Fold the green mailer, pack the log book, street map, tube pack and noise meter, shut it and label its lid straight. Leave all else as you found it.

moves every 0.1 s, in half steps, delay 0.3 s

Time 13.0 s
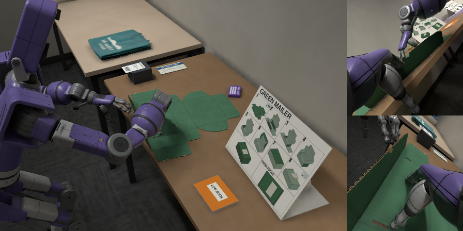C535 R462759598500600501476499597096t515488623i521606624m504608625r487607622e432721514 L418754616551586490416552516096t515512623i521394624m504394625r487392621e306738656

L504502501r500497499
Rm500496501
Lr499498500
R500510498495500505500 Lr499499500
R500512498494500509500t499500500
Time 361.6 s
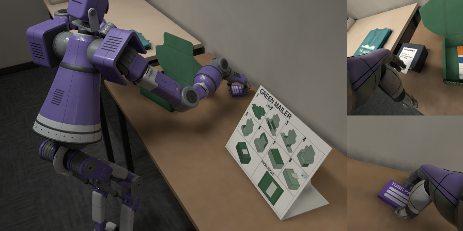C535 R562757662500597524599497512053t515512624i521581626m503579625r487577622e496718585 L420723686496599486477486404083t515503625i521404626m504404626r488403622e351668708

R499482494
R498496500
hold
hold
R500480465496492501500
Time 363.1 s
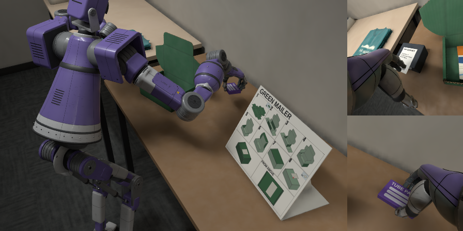C535 R551736634493599511594502534053t515512624i521581626m503579625r487577622e500708555 L420723686497599486477486404083t515503625i521404626m504404626r488403622e351668708

R431484454483480504500
R421486470483480504500
R410488490483480504500
R399492510483480504500t500518497m501497499r500497499
R400496529484480504500
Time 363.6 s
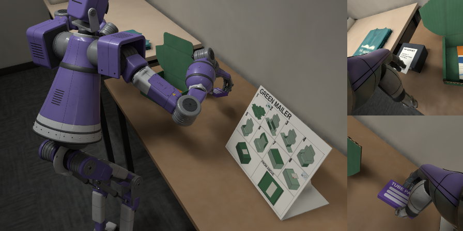C535 R532731620490599496587511549053t515512624i521580626m503579625r487577622e496703541 L420723686497599486477486404083t515503625i521404626m504404626r488403622e351668708

R413496544489482503500
R429496553493486502500e539486561
R438498559500488502500e528504569
R439500565503490503500e514528578
R438502567503490503500e511528581
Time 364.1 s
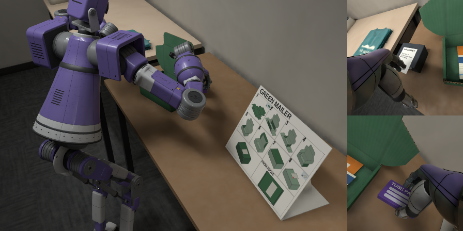C535 R510730624489598483578519560053t515512624i521580626m504579625r487577621e501698545 L420723686496599486477486404083t515503625i521404626m504404626r488403622e351668708

R437502571505490503500e512516583
R437508571512492503500e500522574
R438512569517494504500e485538560
R434520568523494506500
R435530562525494506500
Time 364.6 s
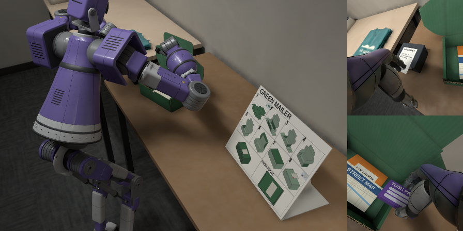C535 R494730641490598483571519567053t515512624i521580626m504579625r487577621e506702566 L420723686496599486477486404083t515503625i521404626m504404626r488403622e351668708

R448540545526494504500
R462550528526496504500
R476570515528498505500e464534438
R486584507528498503500e462528427
R494560501518498500500
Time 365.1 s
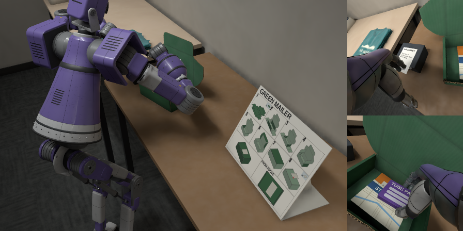C535 R477737659486599503567507574053t515512624i521580626m504579625r487577621e500713576 L420723686496599486477486404083t515503625i521404626m504404626r488403622e351668708

hold
R502504499
R502502499
R502502499
R502508500
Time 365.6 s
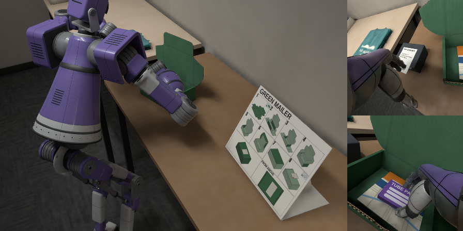C535 R474750661484597518565497576053t515512624i521580626m504579625r487577621e493719565 L420723686497599486477486404083t515503625i521404626m504404626r488403622e351668708

R502516500
R500518500
R500516498
hold
hold
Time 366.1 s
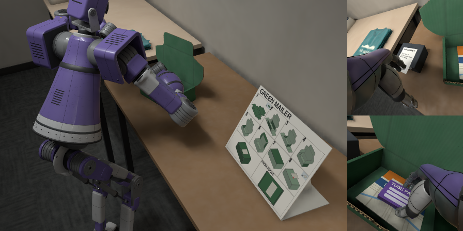C535 R474753661485597518566497575053t515512624i521580626m504579625r487577621e493719564 L420723686497599486477486404083t515503625i521404626m504404626r488403622e351668708

R500502500
hold
Rt501514499i500491499m499498500r501498500
Rt500505500i500497500m500499500r500499500
Rt500499500i500501500m500501500r500501500
Rt500499500i500501500r500501500
Rt500499500i500502500m500502500r500502500
Rt500498500i500502500m500503500r500503500
Rt500495500i500506500m500506500r500507500
Rt500491500i500510500m500511500r500514500
Rt500493500i500508500
hold
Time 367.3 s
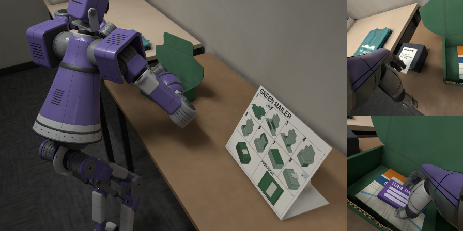C535 R474754661484597518566497575058t515509624i521583626m504581625r487579621e492719563 L420723686496599486477486404083t515503625i521404626m504404626r488403622e351668708

hold
hold
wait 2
R500460498
R503422497498502500500
R509418496490502500500
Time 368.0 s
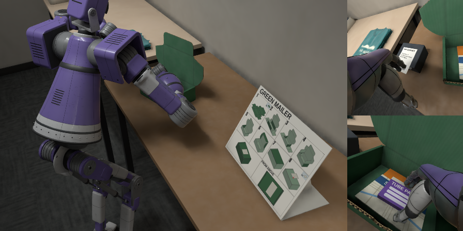C535 R474754661484597518566497575076t515501624i521592626m504592625r487593621e492719563 L420723686497599486477486404083t515503625i521404626m504404626r488403622e351668708

R516434494478504497500
R524450487470504497500
R532460479468504496500e527472550
R542470465472506497500e528466519
R549480452478506497500
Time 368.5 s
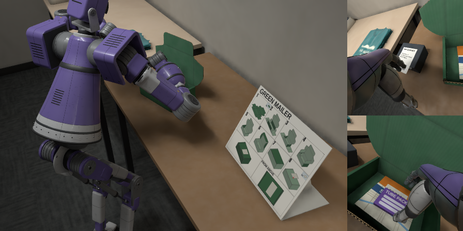C535 R476739660486598511567501574076t515501624i521592626m504592625r487593621e497717571 L420723686496599486477486404083t515503625i521404626m504404626r488403622e351668708

R557486438480506497500
R563488429484506496500
R564488425490506498500
R557486428496506499500
R543486443500506500500
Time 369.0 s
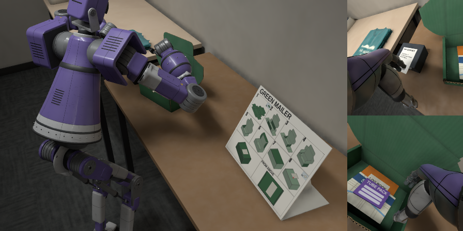C535 R487732649488599489571516569076t515501624i521592626m504592625r487593621e503708572 L420723686497599486477486404083t515503625i521404626m504404626r488403622e351668708

R529490458504504501500
R523494465504504501500
R521494464504504501500
R521492466e490448450
R518490467504502501500e471514458
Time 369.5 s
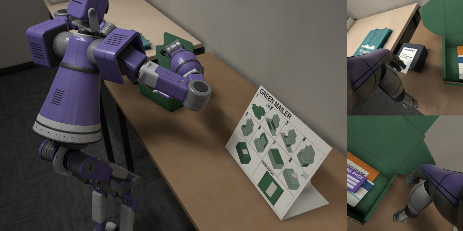C535 R500729633489598486574518565076t515501624i521592626m504592625r487593621e507691550 L420723686497599486477486404083t515503625i521404626m504404626r488403622e351668708

R521492464e457560458
R522492460504504501500e453564464
R526488455504504501500e446560462
R532490438506506501500e431562456
R533490434506506501500
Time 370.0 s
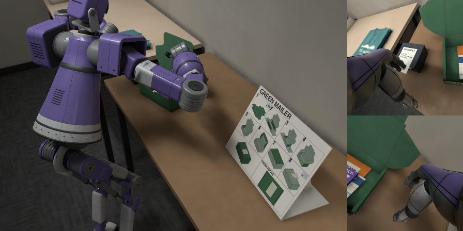C535 R505727623487599491575516564076t515501624i521592626m504592625r487593621e502687537 L420724686496599486477486404083t515503625i521404626m504404626r488403622e351668708

R519498457
hold
R501500502
hold
B500500499
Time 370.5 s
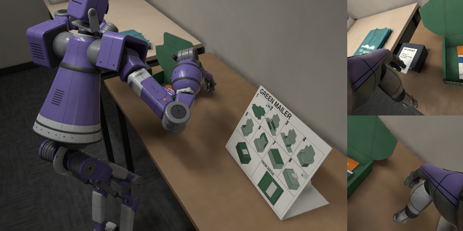C535 R512725610485599496578514561076t515501624i521592626m504592625r487593621e486700528 L420723686497599486477486404083t515503625i521404626m504404626r488403622e351668708

B500498493
B501496485
B502493476
B503490467
B503487459
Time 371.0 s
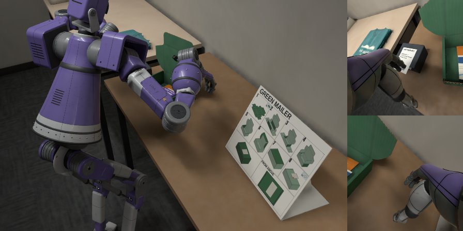C535 R513724609486599496578514561076t515501624i521592626m504592625r487593621e486700527 L420723685496599486476486404083t515503625i521404626m504404626r488403622e352668708

B503484450
B503482443
B504480436
B504479431
B504478427
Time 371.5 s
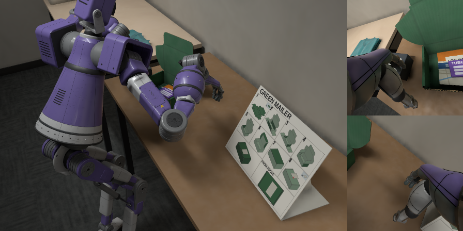C535 R520724591485599498585514550076t515501624i521592626m504592625r487593621e483700513 L438723679495599487464486408083t515503625i521404626m504404626r488403622e373668710

B504476422
B505475419
B505474415
B505474416
B504473414
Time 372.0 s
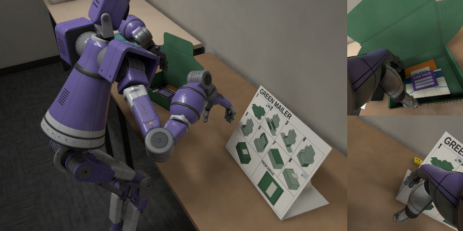C535 R526724553485599502595514527076t515501624i521592626m504592625r487593621e471700487 L469723658491599488442486420083t515503625i521404626m504404626r488403622e414668705

B504474415
B504475417
B505476420
B505476424
B504478430
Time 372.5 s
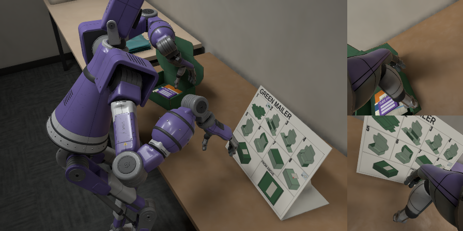C535 R521725506486599506599514496076t515501624i521592626m504592625r487593621e448700460 L499723624488599492420486441083t515503625i521404626m504404626r488403622e461668685

B503480434
B503482440
B503484447
B503486454
B503489463
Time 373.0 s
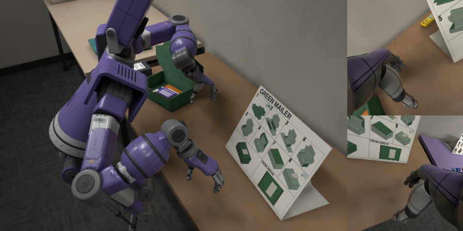C535 R505725468488599510594514470076t515501624i521592626m504592625r487593621e422700444 L515723587486599495407486465083t515503625i521404626m504404626r488403622e495668657

B503491471
B502494481
B501497490
hold
hold
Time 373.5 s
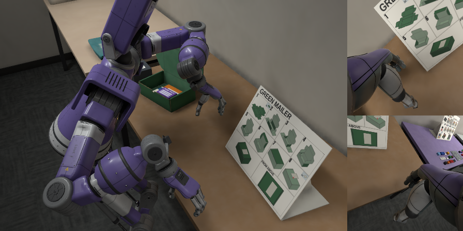C535 R491725449490599511588514455076t515501624i521592626m504592625r487593621e405700438 L520723565486599498403486480083t515503625i521404626m504404626r488403622e511668637

hold
hold
hold
L529494517501496494500r500504500
L557490535502492490500t500492501i500504501m500502500
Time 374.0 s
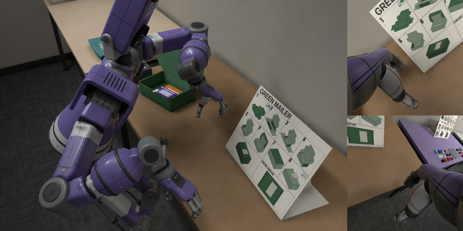C535 R489724448490599511588514454076t515501624i521592626m504592625r487593621e403700437 L520723563486599498403486482083t515503625i521404626m504404626r488403622e513668634

L574490543503488488500t500499500i500501500r500501500
L572492541501488488500t500495501i500502500r500501500
L574494541500490490500t501484500i499508500m500505499
L574494541500490492500t500502500i500499500m501500500e484490523
L577496540499488494500t500494500i500503500m500503500
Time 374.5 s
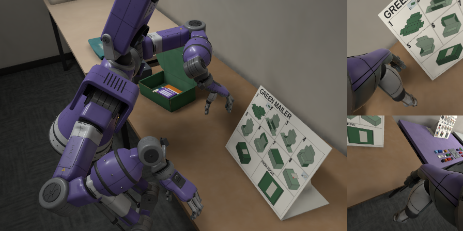C535 R489724448490599511588514454076t515501624i521592626m504592625r487593621e403700437 L530722569491600498403491477077t515498625i521406626m504405626r488406622e510667639

L577496540499488494500t500509498i500497499m500498500
L574496541499490496500t500505499
L574496541499490496500
L575496539499490496500
L572500534497490495500e500496498
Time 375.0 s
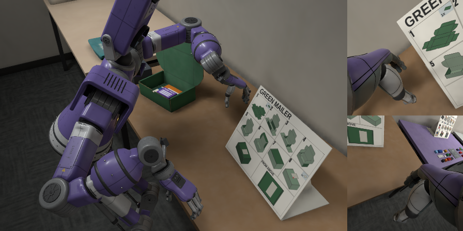C535 R489725448490599511588514454076t515501624i521592626m504592625r487593621e403700437 L548721578498600498405497468069t515493626i521409626m504408625r488406622e506666645

L576504533495494495500e503498497
L580510534493498494500e503504495
L586522534493498496500e507514489
L589526530491500494500e513516482
L583542524491500494500e516524477
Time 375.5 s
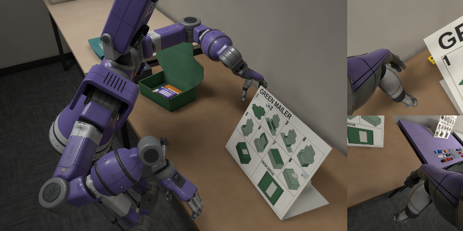C535 R489724447490599511588514454076t515501624i521592626m504592625r487593621e403700437 L570720589501600496408499460077t515499625i521407625m504407625r488406622e506665645

L573544514489500493500e516524475
L556546497490500491500
L539552483490502491500
L530560468488504489500
L526572461487504486500
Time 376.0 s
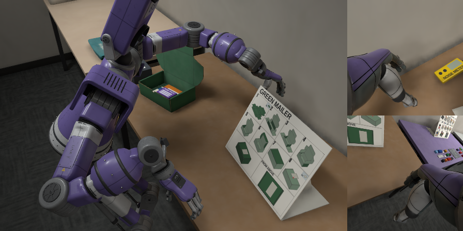C535 R489724447490599511588514454076t515501624i521592626m504592625r487593621e403700437 L592728596505599488409499459077t515499625i521407625m504406625r488406622e509670640

L528574455487504486500
L531572450485504486500
L529558441484504488500
L524548438486504490500e511532447
L513528456
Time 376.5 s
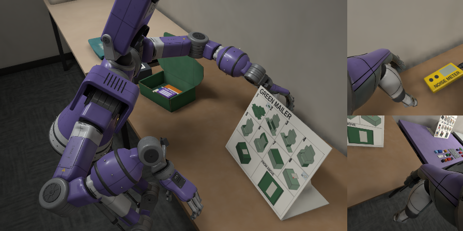C535 R489724448490599511588514454076t515501624i521592626m504592625r487593621e403700437 L601745588513597478408504462077t515499625i521407625m504406625r488406622e512681632

L502510482497502495500
hold
L500498500
hold
hold
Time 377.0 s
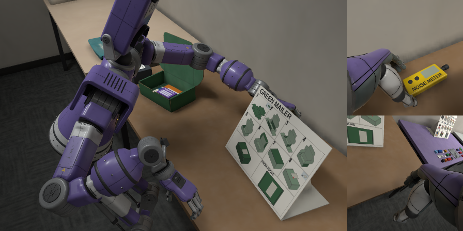C535 R489725447490599511588514454076t515501624i521592626m504592625r487593621e403700437 L606754577519593469407507464077t515499625i521407625m504406625r488406622e514688623

L502500499
L502498499
hold
hold
hold
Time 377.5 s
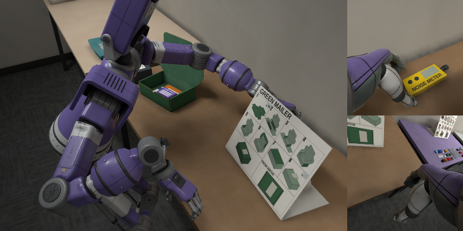C535 R489725447490599511588514454076t515501624i521592626m504592625r487593621e403700437 L606754577519593469407507464077t515499625i521407625m504406625r488406622e514688623

L508510483503494503500
L516520467507488506500
L519522457
L514516468
L507510481
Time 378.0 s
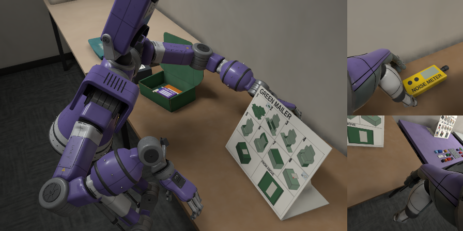C535 R489724448490599511588514454076t515501624i521592626m504592625r487593621e403700437 L607754576519593470407507463077t515499625i521407625m504406625r488406622e515688620

hold
hold
hold
hold
hold
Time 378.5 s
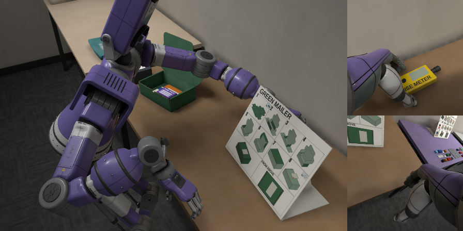C535 R489724448490599511588514454076t515501624i521592626m504592625r487593621e403700437 L610758569518594472409506460077t515499625i521407625m504406625r488406622e517690609

L500502502
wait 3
Lt500496500i500506500m500506500r500505500
Lt500490500i500512500m500512500r500510500
Lt500489500i500513500m500512500r500511500
Lt500490500i500512500m500512500r499511500
Lt500490500i500512500m500512500r499512500
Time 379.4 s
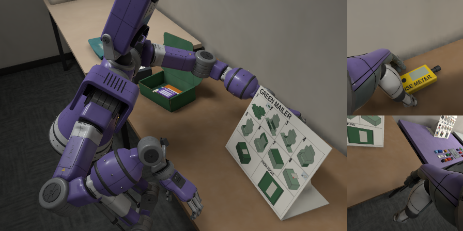C535 R489725447490599511588514454076t515501624i521592626m504592625r487593621e403700437 L610758569518594472409506460072t515498625i521411625m504410625r488409622e517690609

Lt500490500i500507500m500511500r499512500
Lt500503500i500499500m500505500r500510500
L498500501t500496499i500503499m500500499r500505500
L497496503t501484497i500509498m500502498r500501500
L496488509t501473495i500514497m500505498r500499500
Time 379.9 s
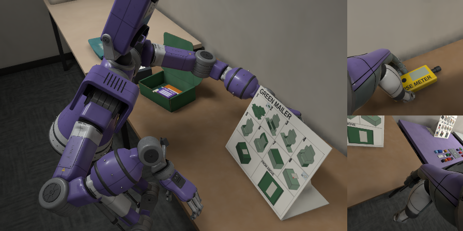C535 R489725447490599511588514454076t515501624i521592626m504592625r487593621e403700437 L610758569519594473409506460046t515487625i521425626m504426626r487425622e517690609

L494480517t502473494i500514497m500507498r500501500
L488476530t502473494i500517496m500509498
L481472545
L481474543r500503499
L488486522i499517497
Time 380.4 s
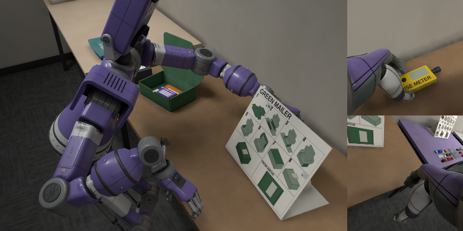C535 R489725447490599511588514454076t515501624i521592626m504592625r487593621e403700437 L609756572518594472409506460044t515485624i521425625m504426625r487427622e516689613

L497496503
hold
hold
hold
L489482528505498505500e496478524
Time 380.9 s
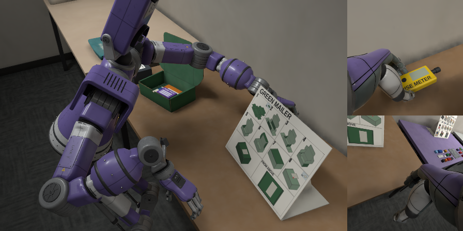C535 R489725447490599511588514454076t515501624i521592626m504592625r487593621e403700437 L606752578518594472409506460044t515485624i521425626m504427625r487428622e514687623

L476462556510498509500e490462549
L469446567512496511500e486456558
L467440560512494511500e485458552
L467432550512492511500e486456542
L471426542510488511500
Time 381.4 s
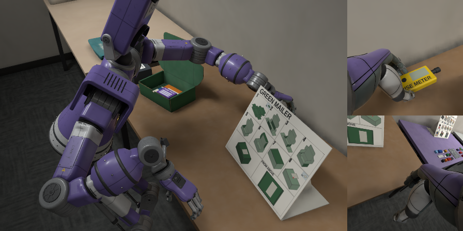C535 R489724447490599511588514454076t515501624i521592626m504592625r487593621e403700437 L603747586515596477409505459044t516485624i521426626m504427625r487428621e513683628

L470428538510484511500
L465440533510480511500
L453444521508474510500
L442448510506470508500
L432456500507468506500e496474509
